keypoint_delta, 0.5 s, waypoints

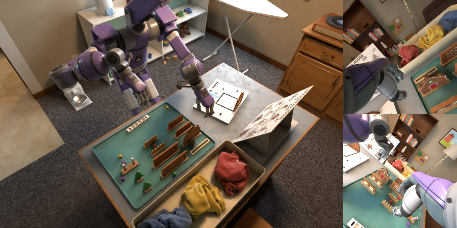R -148 724 723, 0 100 0, 79 0 -61, 41, tips 15 19 124, 21 75 126, 4 75 126, -13 75 122. L 158 818 718, 5 100 5, -67 0 74, 31, tips 15 -24 124, 24 -70 126, 6 -70 126, -10 -40 66. Base. Camera 1816, 0 76 65, 100 1 0

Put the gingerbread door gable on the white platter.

R500500500t500500500i500500500m500500500r500500500 L453532455486500494490500486t500500500i500501500m500501500r500500500 B500500500
